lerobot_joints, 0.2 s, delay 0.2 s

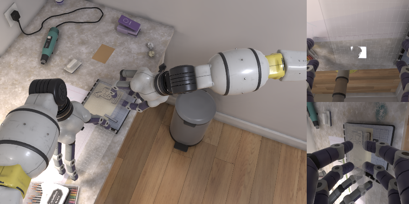R joints 86 20 -95 86 -123 49 45, 922 43 108, 57 38 -73, -60 -41 -68, 21, tips 29 -23 235, 29 24 235, -29 24 235, -29 -23 234. L joints 94 27 -106 66 111 -84 158, 810 272 50, -20 -11 -97, 54 -84 -2, 202, tips 29 117 234, 29 -117 234, -29 -117 234, -29 117 234. Torso joints 580. Camera 333 330 1143, 41 -31 -86, -52 -85 6
{"right_j1.pos": 86.0, "right_j2.pos": 20.2, "right_j3.pos": -94.9, "right_j4.pos": 86.2, "right_j5.pos": -122.7, "right_j6.pos": 49.3, "right_j7.pos": 44.7, "right_grip.pos": 11, "right_thumb_x.pos": 29.5, "right_thumb_y.pos": -22.9, "right_thumb_z.pos": 234.5, "right_index_x.pos": 29.5, "right_index_y.pos": 24.1, "right_index_z.pos": 235.1, "right_middle_x.pos": -29.5, "right_middle_y.pos": 23.9, "right_middle_z.pos": 235.0, "right_ring_x.pos": -29.5, "right_ring_y.pos": -22.9, "right_ring_z.pos": 234.4, "left_j1.pos": 93.6, "left_j2.pos": 27.5, "left_j3.pos": -105.8, "left_j4.pos": 66.0, "left_j5.pos": 111.0, "left_j6.pos": -84.2, "left_j7.pos": 157.9, "left_grip.pos": 100, "left_thumb_x.pos": 29.5, "left_thumb_y.pos": 117.2, "left_thumb_z.pos": 234.1, "left_index_x.pos": 29.5, "left_index_y.pos": -116.9, "left_index_z.pos": 234.5, "left_middle_x.pos": -29.5, "left_middle_y.pos": -116.9, "left_middle_z.pos": 234.5, "left_ring_x.pos": -29.5, "left_ring_y.pos": 116.9, "left_ring_z.pos": 234.5, "t1.pos": 580.2}

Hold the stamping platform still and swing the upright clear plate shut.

{"right_j1.pos": 83.4, "right_j2.pos": 21.1, "right_j3.pos": -96.4, "right_j4.pos": 87.2, "right_j5.pos": -126.3, "right_j6.pos": 47.1, "right_j7.pos": 47.1, "right_grip.pos": 10, "right_thumb_x.pos": 29.5, "right_thumb_y.pos": -23.1, "right_thumb_z.pos": 234.6, "right_index_x.pos": 29.5, "right_index_y.pos": 23.1, "right_index_z.pos": 234.3, "right_middle_x.pos": -29.5, "right_middle_y.pos": 22.9, "right_middle_z.pos": 234.0, "right_ring_x.pos": -29.5, "right_ring_y.pos": -23.1, "right_ring_z.pos": 234.3, "left_j1.pos": 93.6, "left_j2.pos": 26.5, "left_j3.pos": -106.3, "left_j4.pos": 64.6, "left_j5.pos": 111.2, "left_j6.pos": -85.5, "left_j7.pos": 158.0, "left_grip.pos": 96, "left_thumb_x.pos": 29.9, "left_thumb_y.pos": 112.5, "left_thumb_z.pos": 235.7, "left_index_x.pos": 29.5, "left_index_y.pos": -116.9, "left_index_z.pos": 234.5, "left_middle_x.pos": -29.5, "left_middle_y.pos": -116.9, "left_middle_z.pos": 234.5, "left_ring_x.pos": -29.5, "left_ring_y.pos": 116.9, "left_ring_z.pos": 234.5, "t1.pos": 578.8}
